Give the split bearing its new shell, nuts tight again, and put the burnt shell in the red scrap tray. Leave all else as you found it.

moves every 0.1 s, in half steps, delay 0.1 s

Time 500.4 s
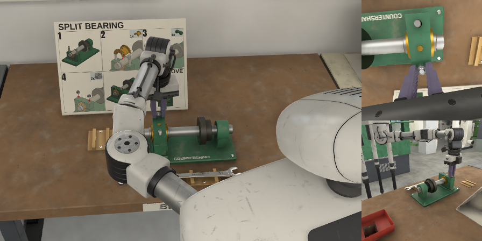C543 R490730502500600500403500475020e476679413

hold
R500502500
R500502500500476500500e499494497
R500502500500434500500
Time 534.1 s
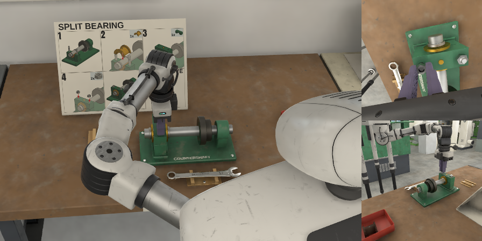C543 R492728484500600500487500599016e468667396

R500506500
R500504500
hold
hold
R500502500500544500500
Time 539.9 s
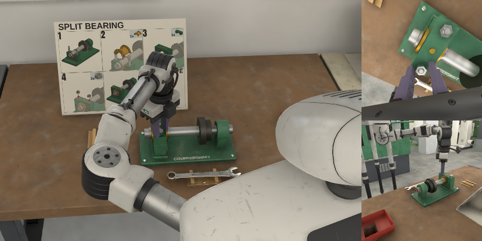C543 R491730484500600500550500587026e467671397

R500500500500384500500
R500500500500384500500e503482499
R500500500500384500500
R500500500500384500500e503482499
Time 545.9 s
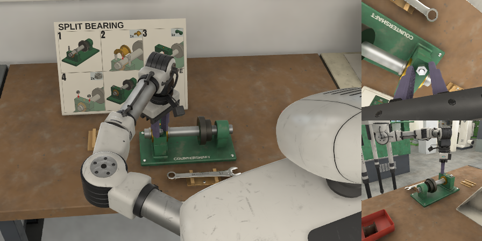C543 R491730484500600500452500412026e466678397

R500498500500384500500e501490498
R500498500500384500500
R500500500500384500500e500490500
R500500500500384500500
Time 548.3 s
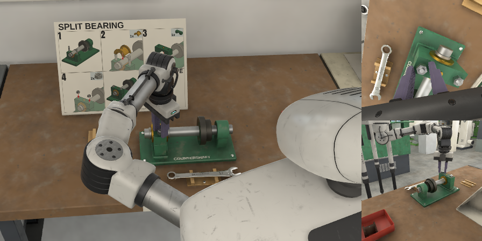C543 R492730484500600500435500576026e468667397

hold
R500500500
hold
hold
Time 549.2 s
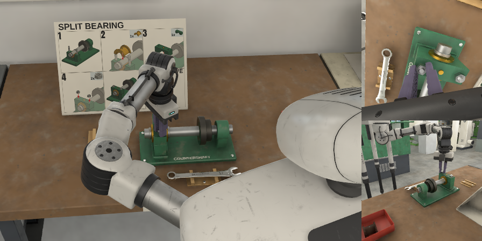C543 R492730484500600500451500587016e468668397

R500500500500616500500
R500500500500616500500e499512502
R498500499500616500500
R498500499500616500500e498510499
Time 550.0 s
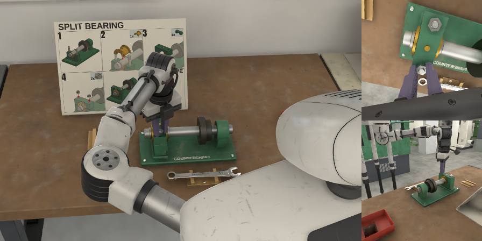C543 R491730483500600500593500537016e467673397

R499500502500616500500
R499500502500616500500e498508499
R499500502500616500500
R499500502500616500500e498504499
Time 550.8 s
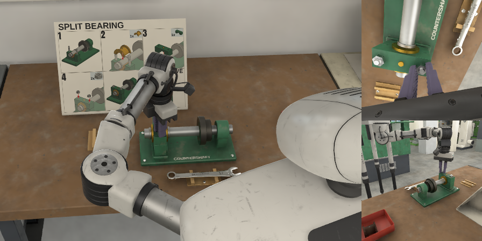C543 R491730484500600500543500410016e466677397

R502500501500616500500
R501500498501616498500e499502497
R501500498501616498500
R501500498500616500500
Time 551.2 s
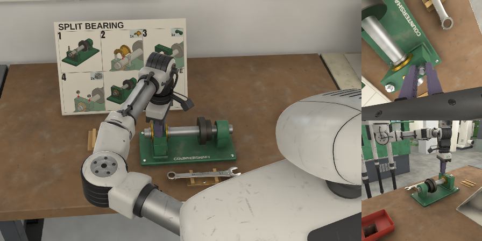C543 R491730484500600500455500411016e466678397

R500500500500616500500e499506502
R501500498500616500500
R501500498500592500500
R501500498500550500500
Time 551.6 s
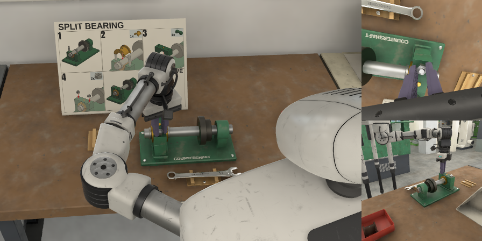C543 R491730484500600501405500470016e466680397

hold
hold
hold
R501500498498500499514
R501500498498500499510
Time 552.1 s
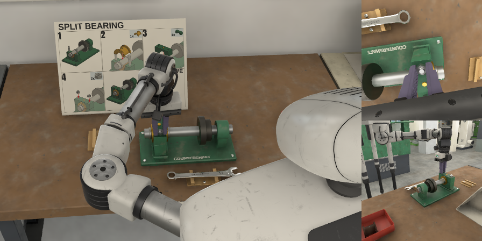C543 R491730484500600501402500482016e466680397

hold
hold
hold
R500500500500498500500
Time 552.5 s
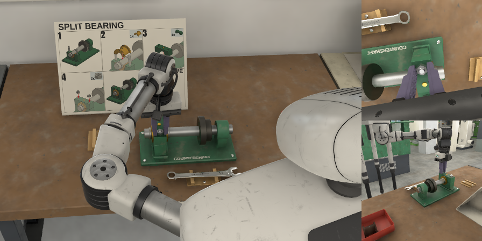C543 R491730484500600500401500483027e466680397

R499500502500474500500e500490500
R499500502500432500500
R498498499500398500500e500490500
R500500500500386500500
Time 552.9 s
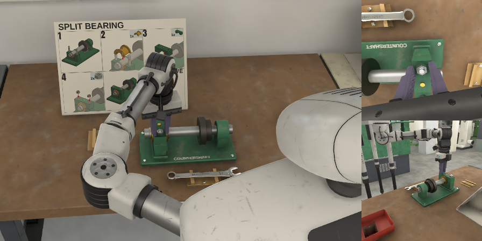C543 R491730484500600500407500463026e466679397

R500500500500384500500e500492500
R500500500500384500500
R498500499500384500500e501492498
R500500500500384500500
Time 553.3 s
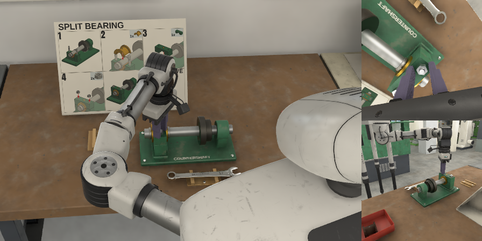C543 R491730484500600500461500408026e466678397

R500500500500384500500e501492503
R502498501500384500500
R501500498500384500500e500490500
R501502498500384500500
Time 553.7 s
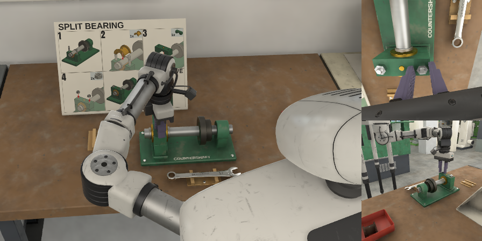C543 R491730484500600500539500408026e466677397

R500500500500384500500e502488501
R502500501500384500500
R500498500500384500500e502488501
R500498500500384500500
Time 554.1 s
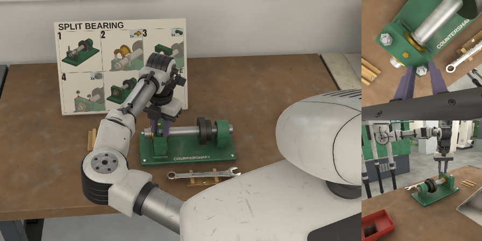C543 R491730484500600500597500474026e466675397

R498500499500384500500e501488498
R500502500501384498500
R500500500500384500500e501486498
R500500500500384500500
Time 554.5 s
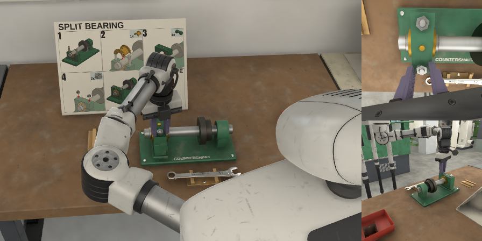C543 R491730484500600500586500552026e467673397

R499500502500384500500e502484501
R500500500501384498500
R500498500500384500500e503484499
R500500500500384500500
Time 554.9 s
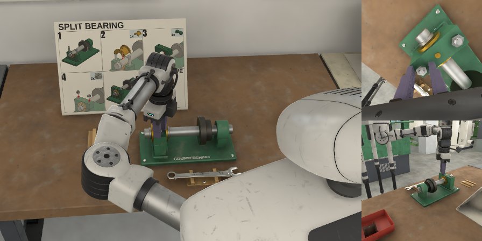C543 R491730484500600500532500595026e467671397

R500500500500384500500e504482499
R500500500500384500500
R500500500500408500500
R500500500500450500500
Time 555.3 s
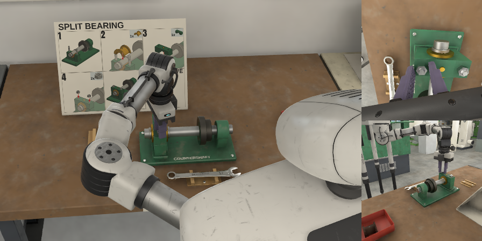C543 R491730484500600500446500584026e468668397

hold
hold
R500500500500500500474
hold
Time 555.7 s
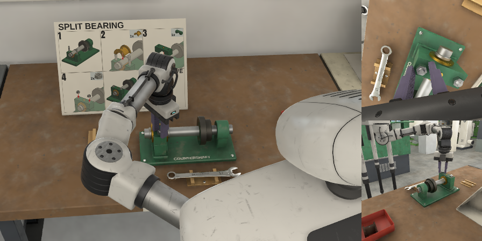C543 R491730484500600500435500576026e468668397

hold
hold
hold
hold
R500500500500524500500e500498500
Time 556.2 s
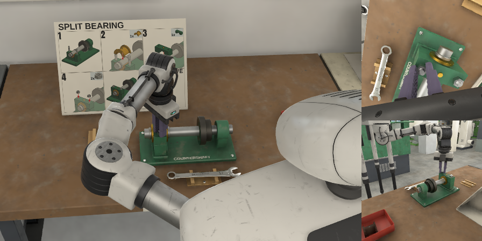C543 R491730484500600500435500576016e468668397

R500500500500568500500
R500500500500602500500e498510499
R500500500500614500500
R500500500500616500500e498512499
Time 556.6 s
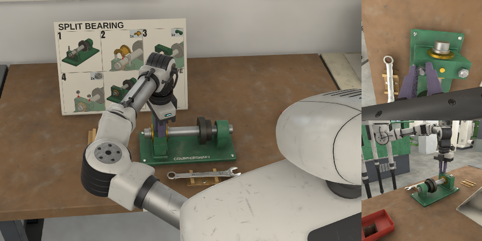C543 R491730484500600500479500598016e467670397

R500500500500616500500
R500500500500616500500e497510501
R500500500500616500500
R500500500500616500500e499508502
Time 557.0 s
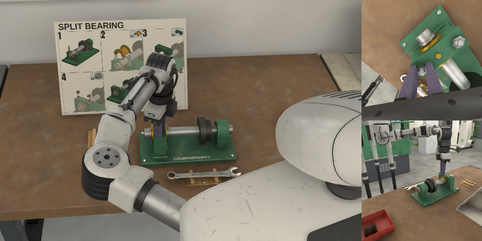C543 R491730484500600500547500588016e467672397

R500500500500616500500
R500500500500616500500e499508502
R498500499500616500500
R498500499500616500500e499506502
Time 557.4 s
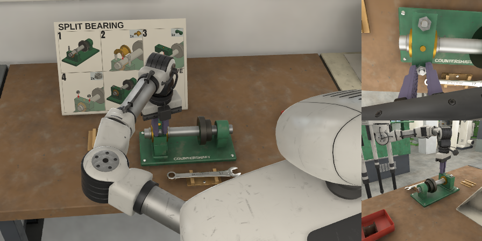C543 R491731484500600500598500518016e466674397

R498500499500616500500
R498500499500616500500e500506500
R498500499500616500500
R498500499500616500500e500506500
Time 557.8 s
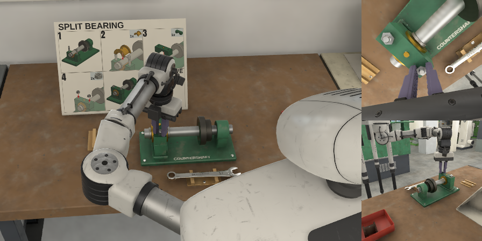C543 R491731484500600500581500441016e466676397

R499500497500616500500
R498500499500616500500e499504502
R498500499500616500500
R498500499502616501500e499502502
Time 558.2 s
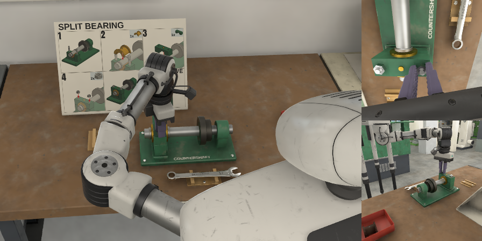C543 R492731484500600500514500401016e466678397

R500500500502616501500
R500500500502616501500e500504500
R500500500500616500500
R500500500500616500500e500504500
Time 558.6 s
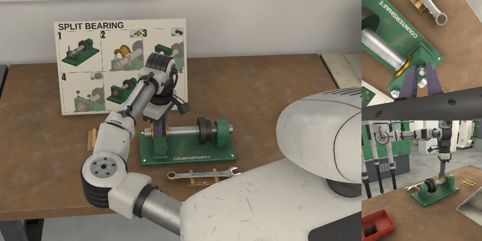C543 R492731484500600500446500416016e466679397

R500500500500616500500
R500500500500594500500e500500500
R501500503500550500500
hold
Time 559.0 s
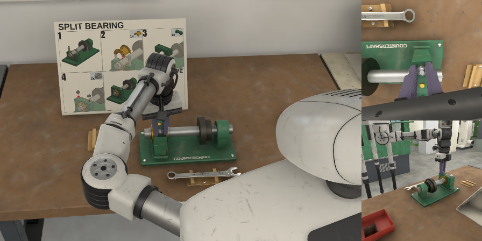C543 R491731484500600500403500476016e466680397

hold
R502500501500500500515
R502500501502500501510
hold
hold
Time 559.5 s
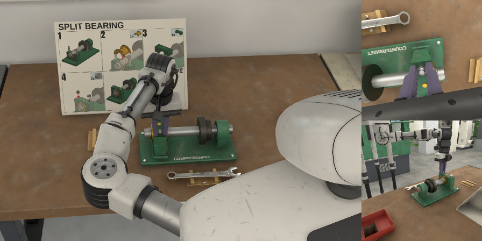C543 R491731484500600500402500483016e466679397

hold
hold
R498500499500492500500
R498500499500454500500
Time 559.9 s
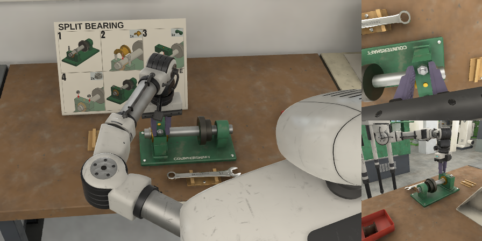C543 R492731484500600500402500482026e466679397

R500500500500414500500e500496500
R500500500500390500500
R500500500500384500500e500490500
R500500500501384498500
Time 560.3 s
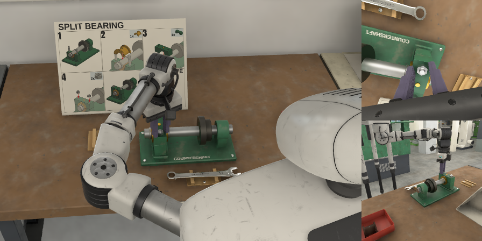C543 R492731484499600500428500431026e466679397

R500498500500384500500e501492498
R500500500500384500500
R499500502500384500500e502490501
R499498502500384500500
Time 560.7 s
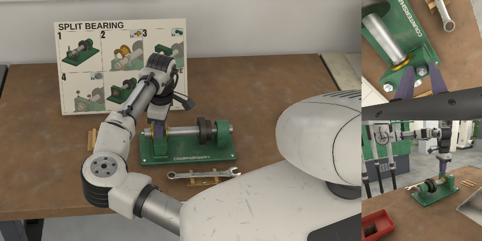C543 R492731484500600500490500400026e466678397

R498498499500384500500e500488500
R501500498500384500500
R501502498500384500500e501490498
R500502500500384500500
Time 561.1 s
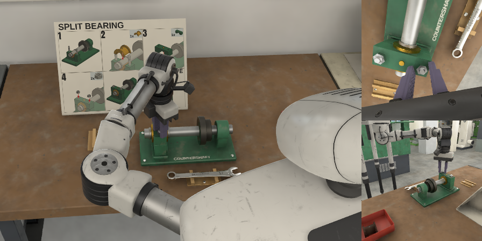C543 R491730484500600500565500424026e466676397

R497498501500384500500e501490498
R500498500500384500500
R501500498500384500500e501488498
R500502500500384500500
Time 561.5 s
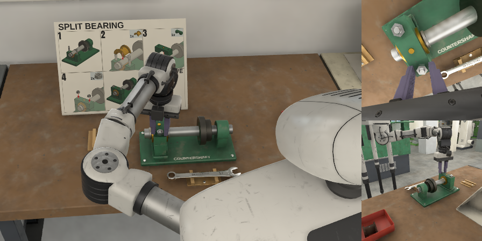C543 R491730484500600500600500494026e466675397

R499500502500384500500e501488498
R500500500501384498500
R500500500500384500500e501486498
R500502500500382500500
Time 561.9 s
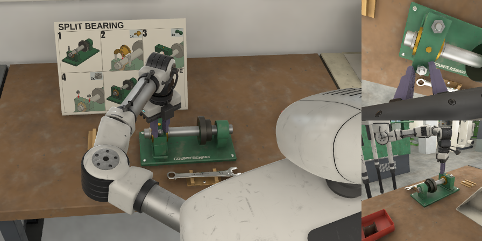C543 R491731484500600500566500575026e467673397

R500500500500384500500e503484499
R500500500500384500500
R500500500500384500500e503484499
R500500500500384500500
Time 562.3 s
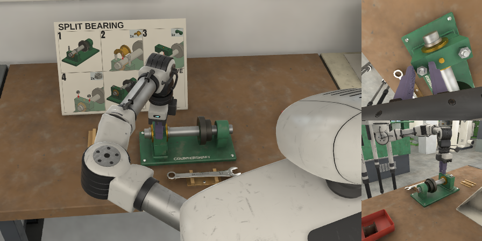C543 R491731484500600500502500600026e467671397

R500500500500392500500e503484497
R500500500500428500500
hold
R500500500500494500500
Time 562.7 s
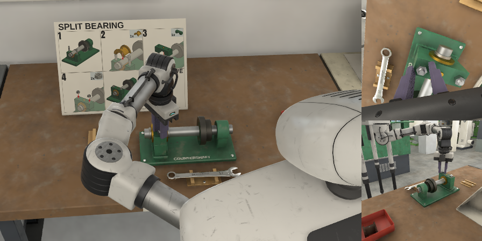C543 R491731484500600500437500578026e468668397

R500500500500500500474
hold
hold
hold
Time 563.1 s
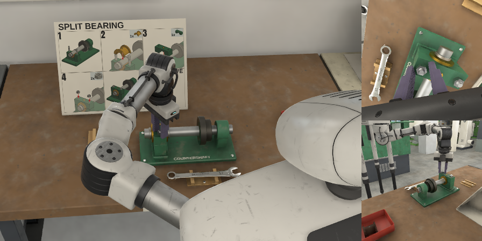C543 R491731484500600500435500576019e468668397

hold
hold
R500500500500508500500
R500500500500546500500
R500500500500588500500e496510499
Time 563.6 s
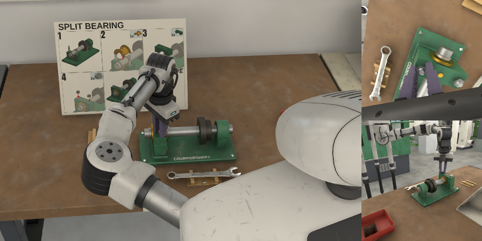C543 R491731484500600500437500577016e468668397

R500500500500612500500
R500500500501616498500e498512499
R500500500501618498500
R500500500500618500500e498512499
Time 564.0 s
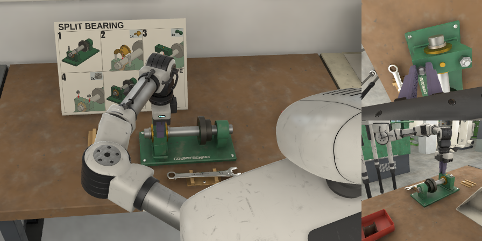C543 R491731484500600500500500600016e467671397

R500500500500618500500
R500500500500618500500e497508501
R500500500500618500500
R500500500500618500500e498506499
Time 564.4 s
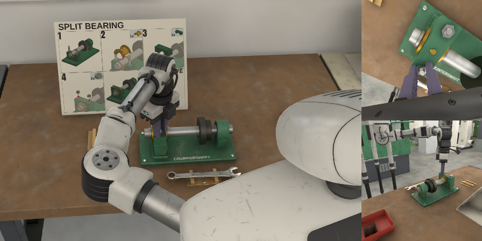C543 R491731484500600500579500561016e467674397

R500500500500618500500
R500498500500620500500e500508500
R500498500500620500500
R500498500500618500500e500506500
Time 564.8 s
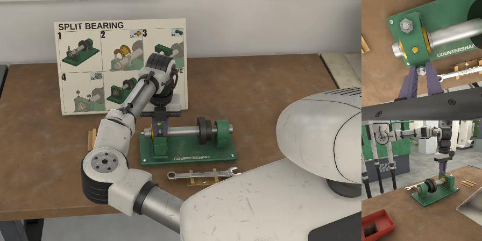C543 R491731484500600500599500483016e466676397

R500498500500618500500
R500498500500618500500e499504502
R500500500500618500500
R500500500500618500500e500502500
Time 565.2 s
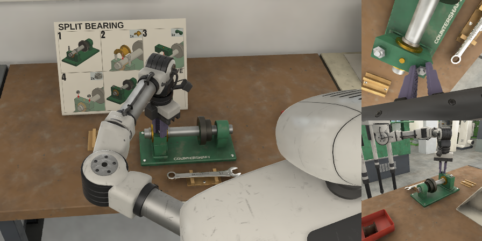C543 R491731484500600500555500416016e466677397

R500500500500618500500
R500500500500612500500e500504500
R500500500500574500500
hold
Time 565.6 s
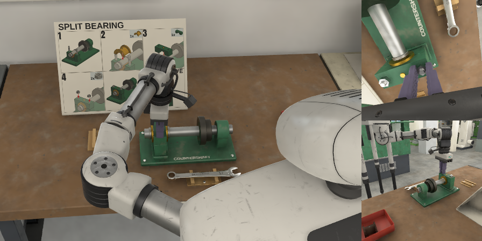C543 R491731484500600500480500402016e466678397

hold
R500500500500500500500
hold
R500500500500510500500
R500500500500528500500
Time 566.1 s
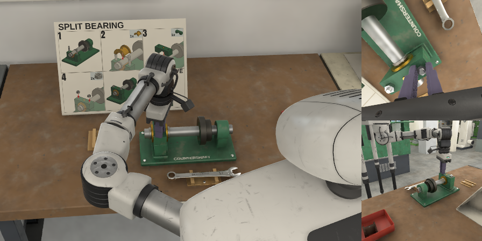C543 R491731484500600500475500403016e466678397

R500500500500534500500
R500500500500522500500
hold
hold
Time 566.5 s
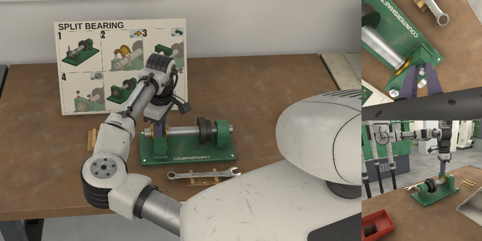C543 R491731484500600500458500409016e466679397

R500500500500518500500
R500502500500536500500e500496500
R500502500500530500500
hold
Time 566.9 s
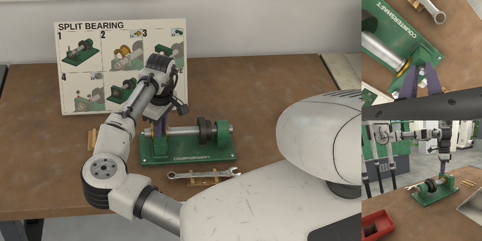C543 R491731484500600500448500415016e466679397

R500502500500502500500
hold
hold
R500500500500520500500
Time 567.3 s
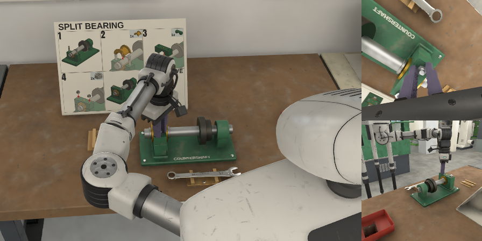C543 R491731484500600500443500418016e466679397

R500500500500536500500
R500500500500530500500
hold
hold
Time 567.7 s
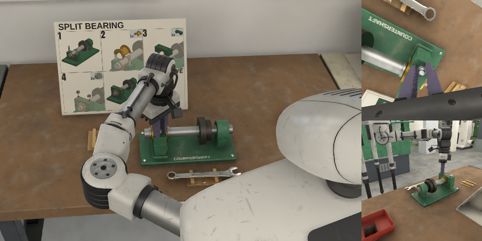C543 R491731484500600500430500429016e466679397

R500500500500520500500
R500500500500536500500
R500500500500530500500
hold
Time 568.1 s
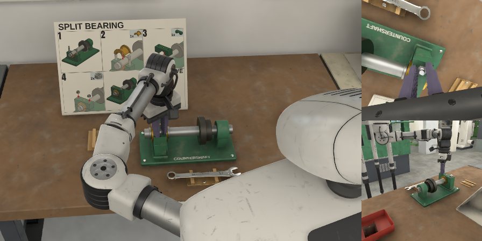C543 R491731484500600500419500441016e466680397

hold
R500500500500502500500
hold
hold
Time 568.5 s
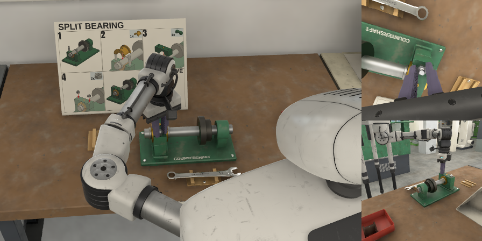C543 R491731484500600500418500442016e466680397

R500500500500520500500e500494500
R500500500500536500500
R500500500500530500500
hold
